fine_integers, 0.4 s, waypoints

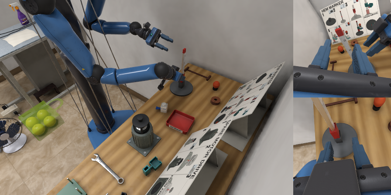R 501 133 154, 16 71 -69, 98 -22 0, 42. L 401 207 298, 97 -7 -24, -20 -81 -55, 45. Base. Camera 760 -651 855, -37 58 -72, 88 46 -8
50130,13270,15427,-19549,-15626,-8459,4225,40087,20707,29842,-21212,7464,-16958,4546,0,0,0

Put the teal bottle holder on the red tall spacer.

55699,896,20659,-20049,-15310,-8492,4225,40184,20765,29817,-21224,7459,-16947,4546,-1,4,1
